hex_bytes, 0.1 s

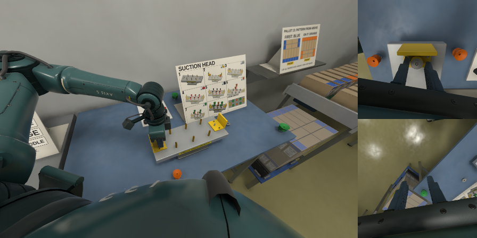R 461 190 169, 0 100 0, -97 0 26, 40. L -73 396 265, 0 100 0, -16 0 99, 32. Base. Head 15 46. Camera 1343, 0 72 69, 100 0 0

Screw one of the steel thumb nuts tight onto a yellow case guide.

800800800800800800A22800800800800800800A6D800800800800800
